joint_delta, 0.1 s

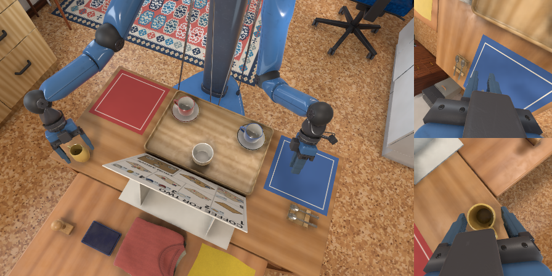R joints 12 47 46 31 -84 -74, 733 -236 38, 26 46 -85, 88 -48 0, 80. L joints 43 12 116 14 -100 -112, 470 506 90, 49 13 -87, -84 -22 -50, 24. Torso joints 555. Base. Camera 877 273 926, -41 -11 -91, -40 91 7

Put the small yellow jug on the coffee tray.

R499499498500503500500 L503500499500502500500 B500500500
